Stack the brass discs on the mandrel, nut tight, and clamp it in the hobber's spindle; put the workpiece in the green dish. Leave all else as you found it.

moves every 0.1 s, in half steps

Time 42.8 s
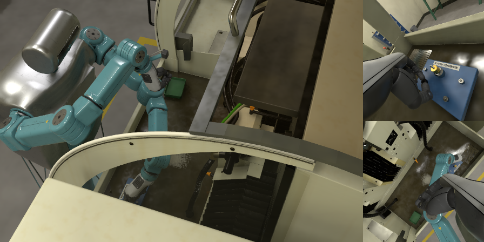C552 R487798529547550573494584446000t515548622i523549625m508549624e418781463 L456908472500600500575500566002t518466606i519442608m506457569e469849555

L500440500500494500500t500497499i501504499m500500497
L499440502500486500500
L496456505500472500500e528468529
L495474506500456500500i500504498m500499498
L494486508500448500500
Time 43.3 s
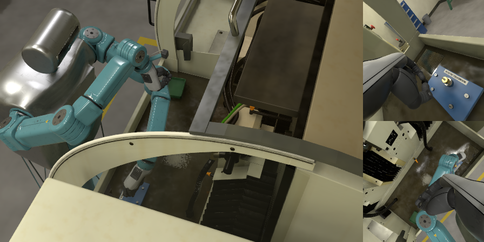C552 R487798529547550573494584446000t515548622i523549625m508549624e418781463 L455896473501600500556500583002t518466606i519442608m506456565e475841561

L492494507499446502500
L492498507499444502500
L492500507500444503500
L494500508500444503500
L494500508500442500500
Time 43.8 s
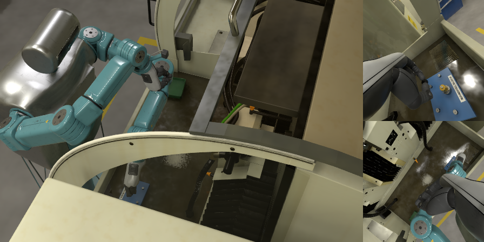C552 R487798529547550573494584446000t515548622i523549625m508549624e418781463 L454895475500600500508500600002t518466606i518442608m506456564e479836567

L494500508500442500500
L494500508500444500500
L494500508500444500500
L492498507500442500500
L492498507500442500500e484508472
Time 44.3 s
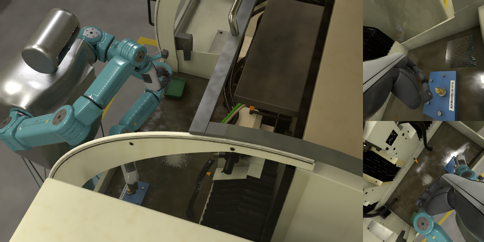C552 R487798529547550573494584446000t515548622i523549625m508549624e418781463 L452895477500600500456500590002t518466606i518442608m506456564e477839565

L492500507500444500500e482506468
L494500508500444500500e479514466
L494500508500444500500e470536467
L494500508500444500500e466538466
L492502507500446500500
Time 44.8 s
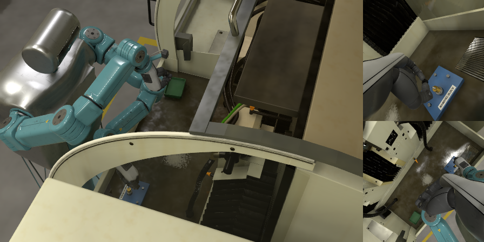C552 R487798529547550573494584446000t515548622i523549625m508549624e418781463 L450895480500600499417500556002t518466606i518442608m506456564e471845556

L492502507501452498500
L495502506503458500500
L498508503500472500500
L499514502500488500500
L500510500501496498500
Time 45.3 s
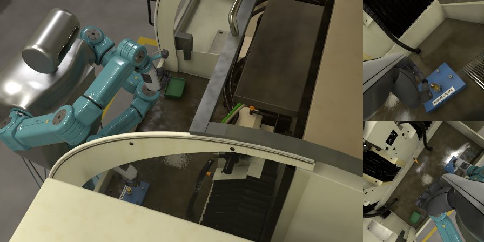C552 R487798529547550573494584446000t515548622i523549625m508549624e418781463 L449897481500600500405500532002t518466606i518442608m506456564e465849551

hold
hold
hold
L500506500
L501510498
L501512498
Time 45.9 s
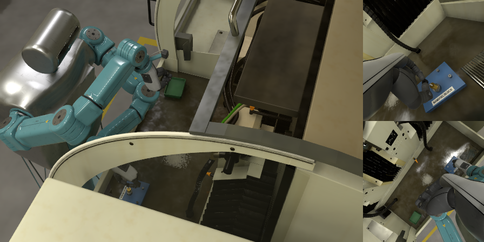C552 R487798529547550573494584446000t515548622i523549625m508549624e418781463 L449898480501600500405501532002t518466606i518442608m506456564e464850550

L500510500
L500508500
L502508501
hold
hold
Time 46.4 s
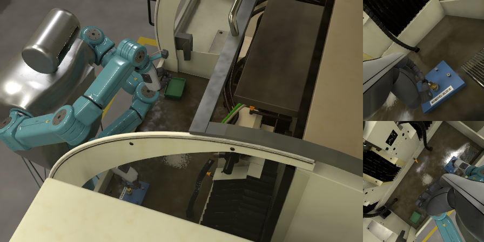C552 R487798529547550573494584446000t515548622i523549625m508549624e418781463 L450900480501600500405501532002t518466606i518442608m506456564e464851551

hold
L500502500
L500506500
L500508500
L500508500
hold
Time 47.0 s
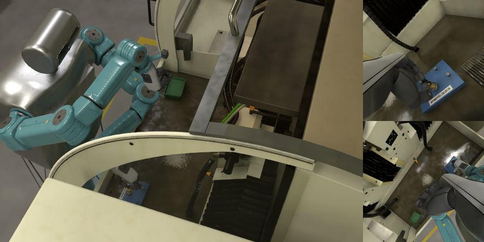C552 R487798529547550573494584446000t515548622i523549625m508549624e418781463 L450902480501600500405501532002t518466606i518442608m506456564e464852551

hold
hold
L500504500t499498499i501504497
L500508500
L500510500
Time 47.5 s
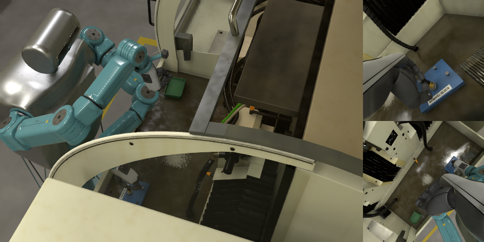C552 R487798529547550573494584446000t515548622i523549625m508549624e418781463 L450903480501600500405501532002t517466606i518442608m506456564e464852551

L500508500
hold
hold
L501502498500534500500e519502525
L501502498500570500500e534514554
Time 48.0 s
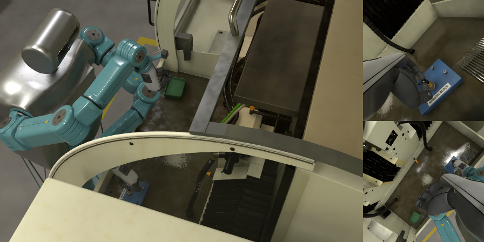C552 R486798529547550573494584446000t515548622i523549625m508549624e418781463 L450904480501600500412501547002t517466606i519442607m506456564e465853553

L501500498499594502500
L502500497499606502500
L501502496500612500500
L498502496502612501500
L500500497500600503500
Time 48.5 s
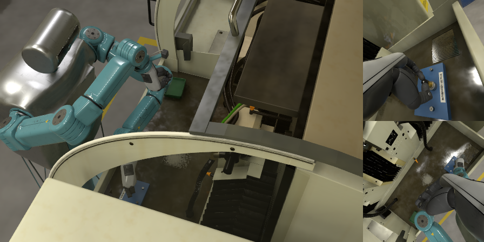C552 R487798529547550573494584446000t515548622i523549625m508549624e418781463 L450904479501600501490499599002t517466606i519442607m506456564e476848569

L500500497499588502500
L500500497499582502500
L500500497499578502500
L500500497500576500500
L497502498500582500500
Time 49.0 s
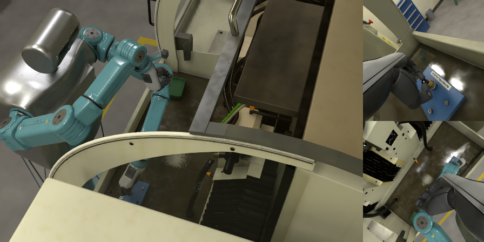C552 R487798529547550573494584446000t515548622i523549625m508549624e418781463 L450904479501600500553500585002t517466606i519442607m506456564e477843567

L497502498500592500500
L496500499500598500500
L496500499500594500500
L496500499500580500500
L494500501502548501500
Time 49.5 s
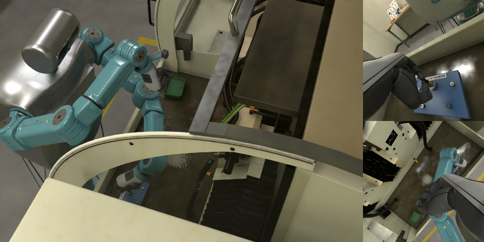C552 R487798529547550573494584446000t515548622i523549625m508549624e418781463 L448904478499600499599501514002t517466606i519442607m506456564e465846549

L497500500
hold
hold
hold
hold
L503502500
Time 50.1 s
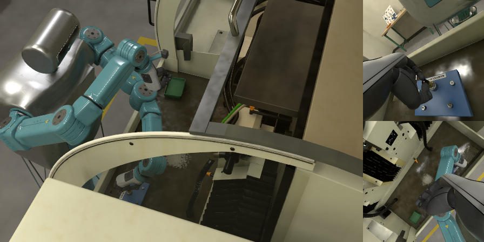C552 R487798529547550573494584446000t515548622i523549625m508549624e418781463 L448904479499600500599501511002t517466606i519442607m506456564e462845546

hold
L500504500
hold
hold
Lt500498499i500504499
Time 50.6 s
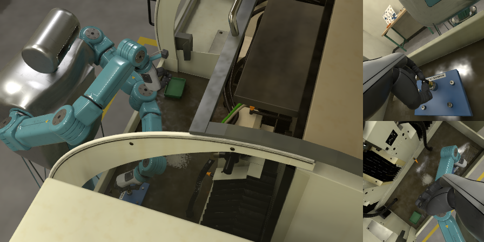C552 R487798529547550573494584446000t515548622i523549625m508549624e418781463 L448904479499600500599501511002t517466606i519442607m506456564e462845546

L502500501t500499500i500502500
L502500501498494499500t500501500i501500500
L502500501498476499500i500499499
L503500500500452500500t500502500i500498499
L504502501500424500500t500503500i499498500e553508575
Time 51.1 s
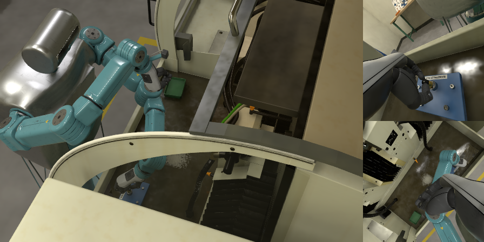C552 R487798529547550573494584446000t515548622i523549625m508549624e418781463 L449904478500600500593500536005t517468606i519440607m506456564e467847552

L504502501500404500500i500498500
L503500502499402502500t500501500
L502498501499410502500i500499500m500500501
L499498502499416502500t500499500i499499500m500501504e520494539
L499500502499418502500i499499501m500500506e507520531
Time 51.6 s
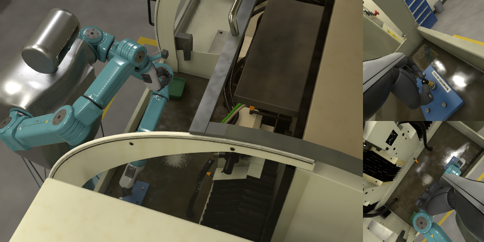C552 R487798529547550573494584446000t515548622i523549625m508549624e418781463 L450904479501600500535499594007t517469606i518438607m506456567e477845569

L500500503499416502500m500500506
L502500501500408500500i500499501m500500505
L503500500500398500500i500499500m500500502
L501498498498392499500m500500502
L502498501498390499500m500500502
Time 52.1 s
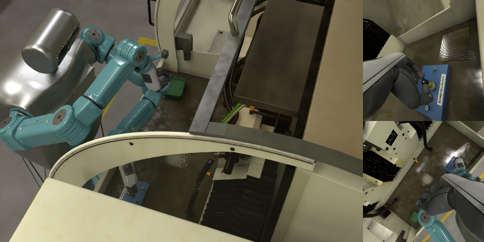C552 R487798529547550573494584446000t515548622i523549625m508549624e418781463 L450904479500600500449500586007t517469606i518437608m506456573e473855567

L500498503500402497500
L499502502501424498500e457518448
L499500502501454498500t500495500i500505500
L500500503501480498500
L502500504i500505500
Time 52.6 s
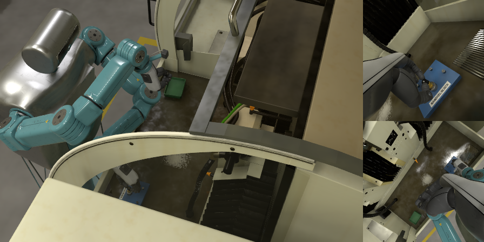C552 R486798529547550573494584446000t515548622i523549625m508549624e418781463 L450903480500600499414501552003t517466607i518440608m506457574e464860558

Lt500502500i500501500
L502500501503516500500t501500498i501503498m500500499
L500500500502538501500t501496497i501505497m500500497
L501500498500566500500t501493497i501506497
L501500498500592500500t500494498m500500497e548468555
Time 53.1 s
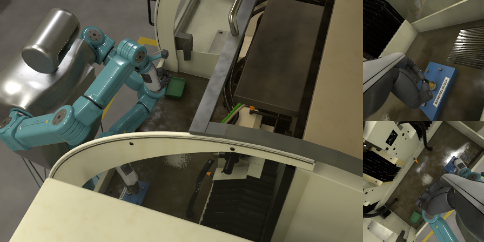C552 R487798529547550573494584446000t515548622i523549625m508549624e418781463 L450903480501600500438500579002t518466606i518442607m507457571e469858562

L501500498500608500500t500493497i501506497m500500497
L500502497500612503500m500500497
L500502497500604503500i501507497m500500497e532444520
L498502499499590502500m500500497
L501502498499582502500
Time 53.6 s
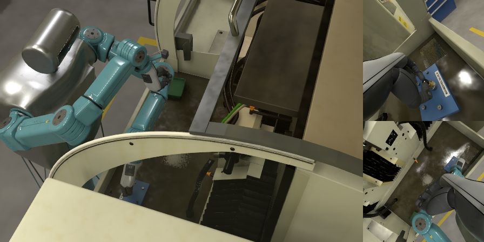C552 R487798529547550573494584446000t515548622i523549625m508549624e418781463 L450903479501600500526500597001t518465606i518442607m507456567e478845571

L501502498502580501500m500500497
L501502498502580501500
L498502499500584503500
L497502500499596502500m500499498e461508434
L494502501500602500500
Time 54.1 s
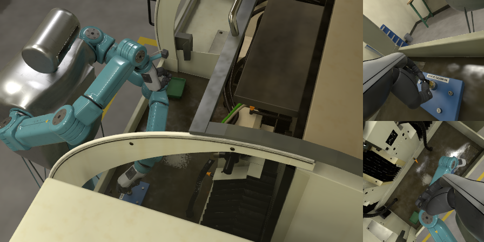C552 R487798529547550573494584446000t515548622i523549625m508549624e418781463 L450903479500600499588500548002t518466606i518442607m507456563e473846560

L496502499500586500500
L497502500500562500500t500496498i501505498
L499502502501532498500t500499499i500501499
L500502500501504498500t500501500i500499500m500500501
L500502500501476498500t500502500i500498500e523500523
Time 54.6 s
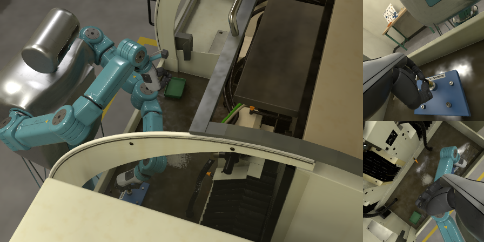C552 R486798529547550573494584446000t515548622i523549625m508549624e418781463 L449903479500600499599500516003t518466605i518441608m507455563e463845547

L503502500500450500500t500503501i500498500
L504502501500420500500t500503501i499497500
L504500501500402500500t500502500e556494584
L502498501500404500500i500499500
L502498501499414502500i500499500m500501505
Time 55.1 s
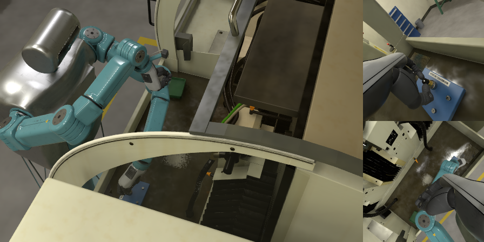C552 R487798530547550573494584446000t515548622i523549625m508549624e418781463 L450904479501600501561499579008t518469606i518438608m507455564e476843564

L500500503499420502500m500500506e520492539
L498500503499422502500t500500501m500500506e507528533
L499500502499420502500m500500506e494550523
L503498500498414499500
L504498501498404499500
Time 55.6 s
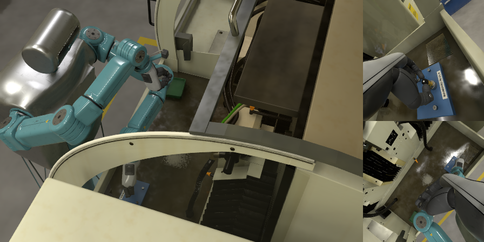C552 R487798529547550573494584446000t515548622i523549625m508549624e418781463 L450903480500600500490500599008t518470607i518437608m507456573e477849571

L502500501498394499500m500500501
L500500500500390500500
L500498500501398498500
L499500502501420498500
L499500502500446497500t500495500i500505500m500500501
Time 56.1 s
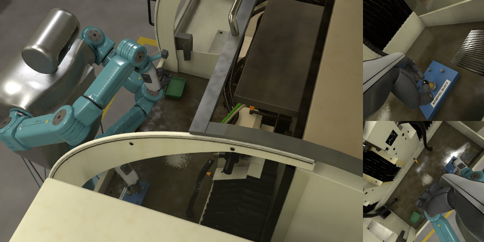C552 R486798529547550573494584446000t515548622i523549625m508549624e418781463 L450903480499600499418500557007t518469607i518437608m507456574e466860560

Le486500479
Li501505500
L502502501503500500500t500502500
L500502500503510500500t500500498i500502498m500500499
L500502500500532500500t501497497i501504497m500500497
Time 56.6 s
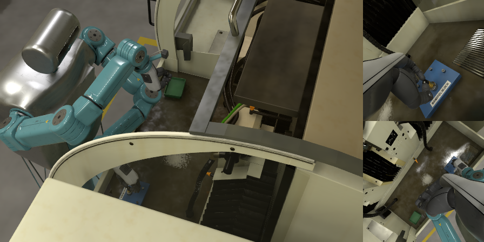C552 R486798529547550573494584446000t515548622i523549625m508549624e418781463 L450903480501600500416500554003t518467607i519442608m507456574e465860558

L501502498500560500500t501493496i501505497
L501500498500588500500m500500497e546470554
L501502498502606501500i501506498m500500497
L498502499502612501500m500500497
L498502499500606503500m500500497e533446526
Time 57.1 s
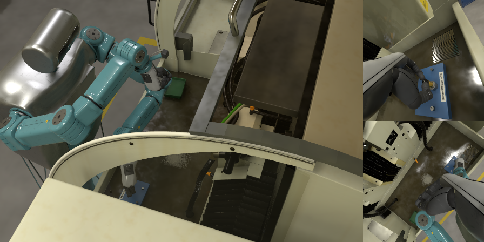C552 R487798529547550573494584446000t515548622i523549625m508549624e418781463 L450903480501600501491499600002t519466606i519442607m507456569e475852570

L500502500499592502500i501507497m500500497
L501502498499582502500
L501502498500580503500t500494498m500500497
L500502497500582503500
L498502499500584500500
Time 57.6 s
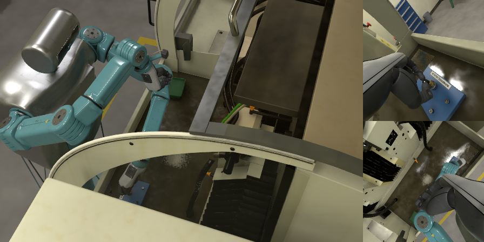C552 R487798529547550573494584446000t515548622i523549625m508549624e418781463 L450903479501600500563500578002t519466606i519442608m507456565e477845567

L497502500500594500500m500499498
L496502499502602501500
L496502499500590503500
L494502501502568501500e452480432
L496502502501538498500
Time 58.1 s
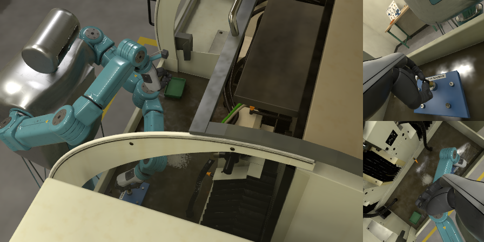C552 R487798529547550573494584446000t515548622i523549625m508549624e418781463 L449903479500600499599500514002t518466606i519442608m507455563e465845549

L499502502501514498500
hold
hold
L500502500t500495498i501506497
L500502500500494500500t500498499i500502499
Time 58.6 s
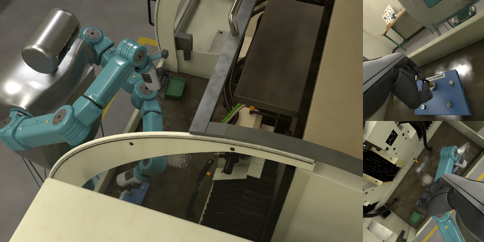C552 R487798529547550573494584446000t515548622i523549625m508549624e418781463 L449903479500600500599500511002t518466606i518442608m507455563e463844547

L500502500500476500500t500501500i500499500
L502502501500452500500
L504502501500424500500t500503500i500498500e553504575
L504502501500404500500t500503500i499497500
L503500502499404502500t500503500
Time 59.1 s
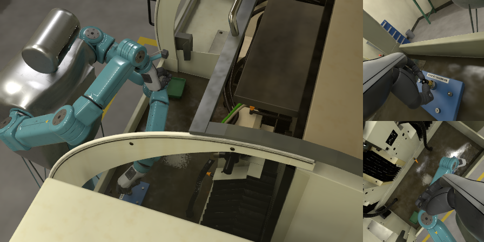C552 R487798529547550573494584446000t515548622i523549625m508549624e418781463 L450904479501600500574499567007t518469606i518439608m507455563e474845561

L502498501499414502500t501501500i500498500
L500498500499422502500i500498500m500500501e521480534
L499500502499424502500t500499500m500501503e509514530
L499500504499422502500m500501507e496546525
L502500501500416500500m500501507
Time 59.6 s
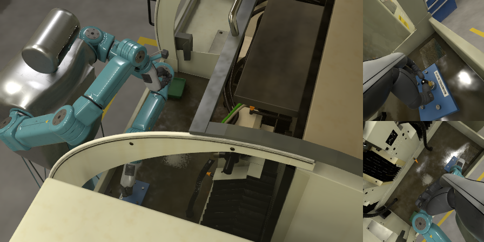C552 R487798529547550573494584446000t515548622i523549625m508549624e418781463 L450904480500600500510500600007t518469606i518437608m507456568e478846571

L503500500500406500500m499500506
L500500500498396499500m499500504
L502500501498390499500m500500503
L502500501500394497500m500500502
L500498503501414498500
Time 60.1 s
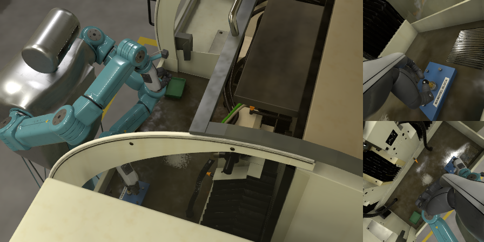C552 R487798529547550573494584446000t515548622i523549625m508549624e418781463 L450903480500600499426500567007t518469606i518437608m506457574e469858563

L499500502501442498500t499497501i500504500e466512458
L499502502501470498500t499495501i500505500
Li501505500
Lt500502500i501505500
L500502500501510498500t500501499i500502499
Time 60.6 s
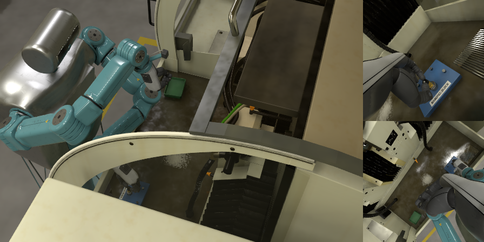C552 R486798529547550573494584446000t515548622i523549625m508549624e418781463 L450903480500600499414501552002t517466607i519441609m506457574e465859558

L501502498501530498500t501497497i500504497m500500498
L501502498502554501500t501493496i501505496m500500497
L501502498502582501500m500500497e546474551
L501502498500602500500t500493497i501506497m500500497
L498502499502610501500m500500497
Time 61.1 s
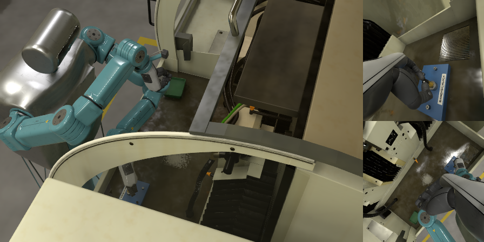C552 R487798529547550573494584446000t515548622i523549625m508549624e418781463 L450903480501600500467500594002t518466605i518442607m506457570e473854567

L498502499500608503500m500500497e535446530
L500502500500596503500m500500497
L501502498499584502500
L501502498499580502500m500500497
L500502500499580502500
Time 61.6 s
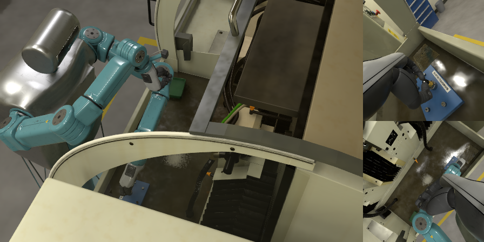C552 R486798529547550573494584446000t515548622i523549625m508549624e418781463 L450903479501600500547500588001t518466606i518442607m506457565e478844569

L498502499502580501500
L498502499502588501500i501507497m500499498
L496502499502600501500
L494502501499594502500
L494502501499576502500m500499499
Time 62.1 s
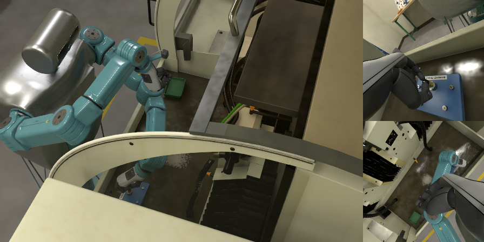C552 R487798529547550573494584446000t515548622i523549625m508549624e418781463 L449903479499600499597501526002t518466606i518442608m506456563e468847554

L497502500500548500500t500497499i500503499
Lt500501500i500500499m500500501
L500502500501488498500i500499499m500501501e510496510
L502502501503462500500t500502500i500498500
L503502502501434498500t500503500i500497500
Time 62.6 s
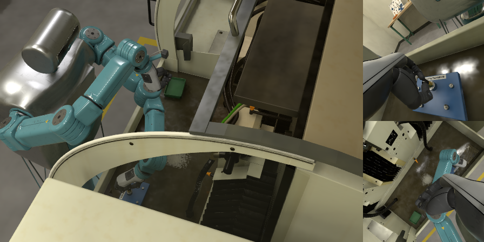C552 R487798529547550573494584446000t515548622i523549625m508549624e418781463 L449904479500600500595500530004t518467605i518440607m506456564e466846551

L504502501500408500500e559504584
L503500500500400500500
L502498501499408502500i499498500m500501504
L499498502497416500500t500500501m500501505e525484545
L500498503499418502500m500500506e511510534
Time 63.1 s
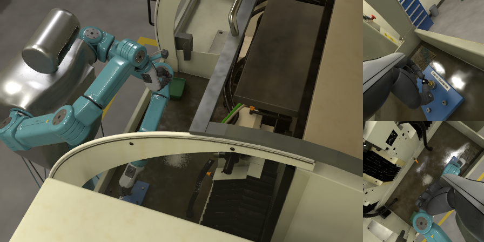C552 R486798529547550573494584446000t515548622i523549625m508549624e418781463 L450904480501600500541499591007t518469606i518437607m506457568e478843568

L500500503499418502500m500500506
L502500501499414502500m500500505
L500500500500406500500m500500502
L500498500498396499500m500500502
L502498501498390499500
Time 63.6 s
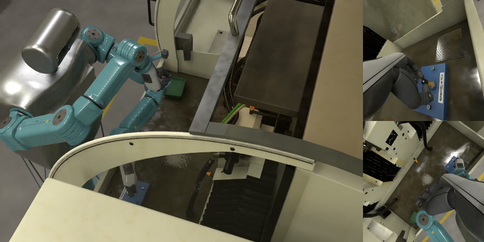C552 R487798529547550573494584446000t515548622i523549625m508549624e418781463 L450903480500600500457500591007t518469606i518437607m506457573e475852569

L502498501498394499500
L499500502501412498500
L499502502501438498500t500497500i500503501
L499502502501468498500t500495500i500504501
Li501505500
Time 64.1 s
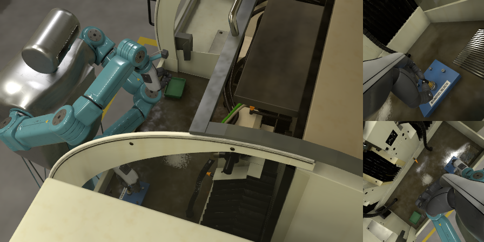C552 R487798529547550573494584446000t515548622i523549625m508549624e418781463 L449903480500600499415501552003t518466606i518439608m506457574e465859558

Li501506500
L503500500503506500500t500502499i500501499
L501502498503526500500t500499498i500503498m500499499
L501502498500550500500t501496497i501505497m500500497e532480533
L501500498500580500500t501494497i501506497m500500497
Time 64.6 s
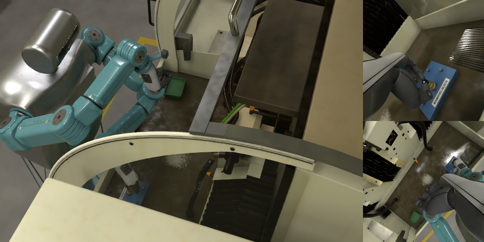C552 R486798529547550573494584446000t515548622i523549625m508549624e418781463 L450903480501600500431500573002t518466606i518442607m506457572e468857561

L501500498500602500500t500493497i501506497m500500497
L500502500500610503500t500493497i501507497m500500497e545458553
L498502499500608503500m500500497
L498502499499596502500m500500497e524444511
L500502500499584502500
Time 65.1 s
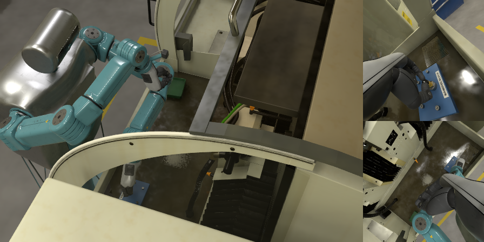C552 R487798529547550573494584446000t515548622i523549625m508549624e418781463 L450903480501600500518500598001t518466606i518442608m506457567e478845571

L501502498502578501500m500500497
L501502498502578501500
L498502499499578502500m500500497
L498502499499584502500
L497502500500598500500
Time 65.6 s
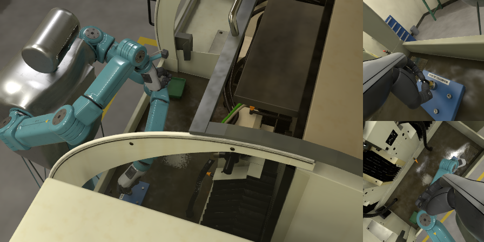C552 R487798530547550573494584446000t515548622i523549625m508549624e418781463 L450903479500600499580500559002t518466606i518442608m507457564e474845563

L496502499502598501500m500499499
L496502499502580501500
L497502500500554500500
L499502502500526500500
hold
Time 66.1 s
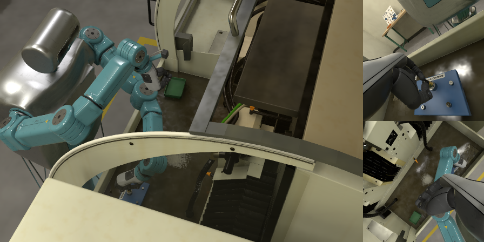C552 R486798529547550573494584446000t515548622i523549625m508549624e418781463 L449903479499600499599501511002t518466606i518442608m506456563e463845547

L500502500501500498500
hold
Lt501496498i501504498
Lt500499500i500501500
L500502500500488500500t500501500i500499500
L500500500500466500500t500502500i500498500
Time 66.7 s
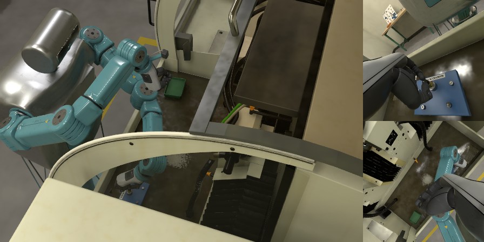C552 R486798529547550573494584446000t515548622i523549625m508549624e418781463 L449903479499600500599501514002t518466606i518442608m506456563e464845548

L502502501500440500500t500503501i500497500e550506562
L504502501501412498500t500503500i500497500
L504500501500400500500
L502496501497408500500i499498500m500500502
L500498503497418500500m500501506
